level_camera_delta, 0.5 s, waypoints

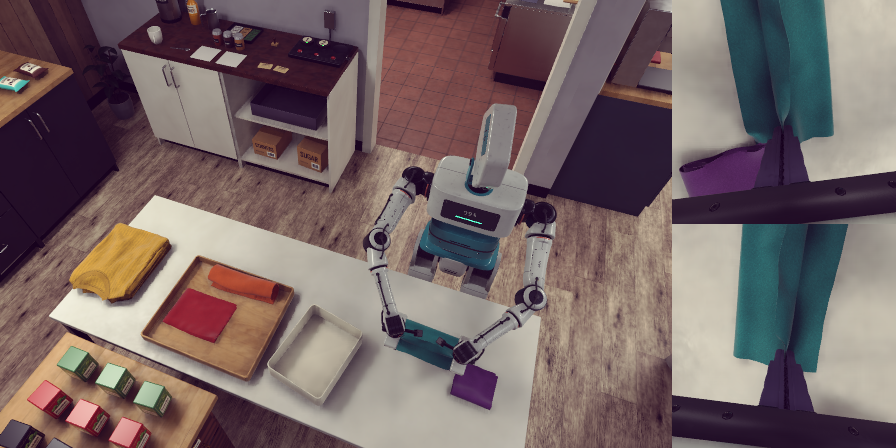R 229 1692 829, 14 94 31, -38 34 -86, 2. L 454 1695 734, 14 94 31, 38 -34 86, 2. Base. Camera 1721, 0 77 64, 100 1 0

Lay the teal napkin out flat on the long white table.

R500503500500500500514 L499502498500500500515
